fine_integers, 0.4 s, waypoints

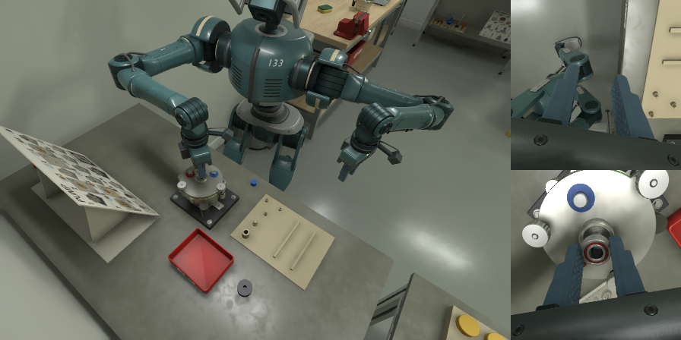R 443 -20 165, 0 0 -100, 65 76 0, 27. L 262 375 181, -1 0 -100, 91 -41 -1, 32. Base. Camera 834 307 777, -59 -23 -77, -43 90 6
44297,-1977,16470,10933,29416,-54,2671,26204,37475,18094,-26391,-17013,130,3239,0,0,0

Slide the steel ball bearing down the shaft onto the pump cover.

44291,-1948,15544,10927,29414,-51,0,26225,37461,18085,-26359,-17093,107,3239,-11,5,2
